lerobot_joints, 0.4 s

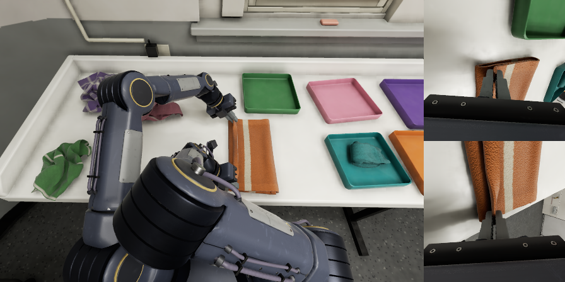R joints -82 68 -46 115 6 54 39, 295 -74 33, -2 -59 -81, -3 -81 59, 4. L joints -12 67 7 63 13 48 4, 587 -91 32, -2 -59 -81, -4 -81 59, 4. Torso joints 529. Base. Head 0 56. Camera 44 1 681, 56 0 -83, 0 -100 0
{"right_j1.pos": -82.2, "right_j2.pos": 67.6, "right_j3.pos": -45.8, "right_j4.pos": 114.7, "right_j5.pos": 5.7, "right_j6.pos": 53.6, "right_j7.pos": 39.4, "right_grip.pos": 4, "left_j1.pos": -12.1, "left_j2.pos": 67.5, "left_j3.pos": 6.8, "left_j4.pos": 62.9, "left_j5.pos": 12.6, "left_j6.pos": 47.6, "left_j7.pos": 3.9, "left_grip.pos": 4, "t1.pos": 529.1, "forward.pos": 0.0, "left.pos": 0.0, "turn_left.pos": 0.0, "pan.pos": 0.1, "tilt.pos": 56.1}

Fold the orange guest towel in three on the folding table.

{"right_j1.pos": -82.3, "right_j2.pos": 69.4, "right_j3.pos": -45.4, "right_j4.pos": 113.4, "right_j5.pos": 5.6, "right_j6.pos": 55.0, "right_j7.pos": 40.3, "right_grip.pos": 3, "left_j1.pos": -10.3, "left_j2.pos": 67.6, "left_j3.pos": 8.4, "left_j4.pos": 63.6, "left_j5.pos": 13.6, "left_j6.pos": 46.8, "left_j7.pos": 1.9, "left_grip.pos": 2, "t1.pos": 529.1, "forward.pos": 0.0, "left.pos": 0.1, "turn_left.pos": 0.0, "pan.pos": 0.0, "tilt.pos": 56.1}
